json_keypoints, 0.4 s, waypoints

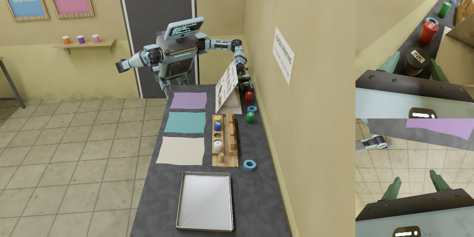R 389 -334 166, 0 1 -100, 99 -16 0, 76. L 737 312 42, 84 -20 -50, -23 -97 0, 76. Base. Camera 2244 -891 1112, -76 29 -58, 41 91 -9
{"right": {"points": [389.0, -335.2, 285.6, 341.6, -326.4, 165.8, 436.1, -342.2, 165.5]}, "left": {"points": [635.2, 336.2, 101.2, 725.5, 265.4, 41.7, 747.7, 358.7, 41.6]}, "base": [0.0, 0.0, 0.000]}

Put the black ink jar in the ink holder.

{"right": {"points": [389.0, -335.1, 285.6, 341.6, -326.4, 165.8, 436.1, -342.1, 165.5]}, "left": {"points": [636.5, 335.4, 101.3, 731.4, 284.7, 41.4, 744.3, 339.0, 41.8]}, "base": [-0.1, -0.1, 0.000]}
